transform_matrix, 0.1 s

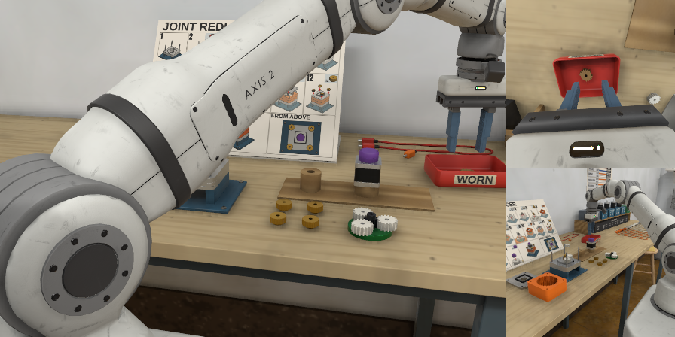R 667 -405 65, 0 0 -100, -17 98 0, 40. Base. Camera -222 -220 334, 91 21 -35, 22 -97 -1
matrix: -0.985 -0.175 -0.002 0.667 -0.175 0.985 -0.001 -0.405 0.002 -0.001 -1.000 0.065; gripper: 0.040
base: 0.000 0.000 0.000

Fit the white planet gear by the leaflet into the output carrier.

matrix: -0.968 -0.252 -0.002 0.677 -0.252 0.968 -0.001 -0.369 0.002 -0.001 -1.000 0.074
